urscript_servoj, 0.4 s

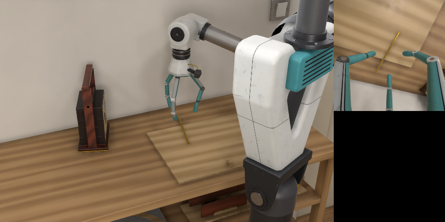R joints 38 40 -28 88 -130 105 146, 546 -277 90, 1 1 -100, 59 81 2, 88, tips 0 -51 200, 44 25 199, -44 25 199. Torso joints 498. Base. Camera -394 725 878, 61 -61 -50, -71 -70 -1
servoj([0.6621, 0.6952, -0.4914, 1.5305, -2.2646, 1.8375, 2.5550])
rq_move(126)
set_thumb([0.000, -0.051, 0.200])
set_index([0.044, 0.025, 0.199])
set_middle([-0.044, 0.025, 0.199])
set_torso([0.498])
set_base([0.000, 0.000, 0.0000])

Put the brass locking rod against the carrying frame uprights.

servoj([0.6531, 0.7045, -0.4934, 1.5280, -2.2662, 1.8324, 2.5470])
rq_move(50)
set_thumb([0.000, -0.079, 0.200])
set_index([0.068, 0.039, 0.200])
set_middle([-0.068, 0.040, 0.200])
